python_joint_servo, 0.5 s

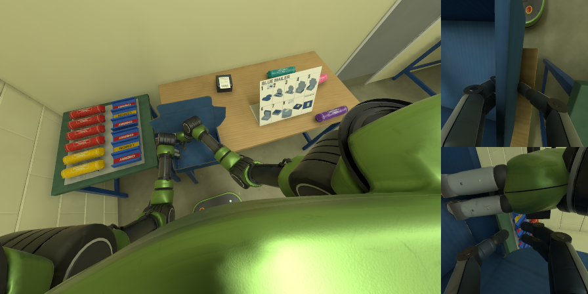R joints -27 15 77 17 -78 -53, 538 156 107, 18 86 -47, 9 46 88, 19, tips 0 -18 145, 12 18 146, -12 18 146. L joints -12 3 90 -27 -96 -84, 471 156 24, -2 -22 -98, 8 97 -22, 4, tips 0 11 144, 12 -10 145, -12 -10 145. Torso joints 710. Base. Camera 86 -19 893, 39 -12 -91, -30 -95 0
right.servo_j([-0.473, 0.261, 1.343, 0.297, -1.362, -0.924])
right.gripper.move(0.019)
right.move_thumb(0.000, -0.018, 0.145)
right.move_index(0.012, 0.018, 0.146)
right.move_middle(-0.012, 0.018, 0.146)
left.servo_j([-0.213, 0.045, 1.570, -0.476, -1.668, -1.475])
left.gripper.move(0.004)
left.move_thumb(0.000, 0.011, 0.144)
left.move_index(0.012, -0.010, 0.145)
left.move_middle(-0.012, -0.010, 0.145)
torso.move(0.710)
base.move(0.000, 0.000, 0.000)

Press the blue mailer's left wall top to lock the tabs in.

right.servo_j([-0.418, 0.221, 1.490, 0.316, -1.492, -0.968])
right.gripper.move(0.049)
right.move_thumb(0.000, -0.047, 0.149)
right.move_index(0.012, 0.019, 0.146)
left.servo_j([-0.214, 0.091, 1.521, -0.475, -1.670, -1.466])
left.gripper.move(0.000)
left.move_thumb(0.000, -0.005, 0.137)
left.move_index(0.012, 0.006, 0.138)
left.move_middle(-0.012, 0.008, 0.136)
